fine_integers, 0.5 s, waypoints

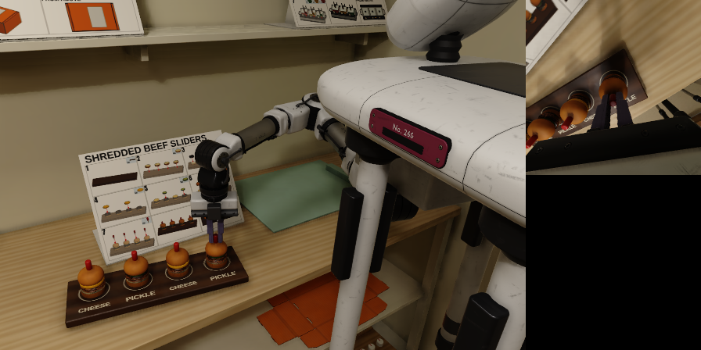R 452 335 101, 0 1 -100, -26 -96 0, 12. Base. Camera -354 518 673, 84 -32 -43, -35 -94 2
45169,33461,10051,-31085,4166,82,1166,0,0,0

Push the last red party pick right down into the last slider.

45173,33457,9954,-31085,4163,95,2866,1,-1,0
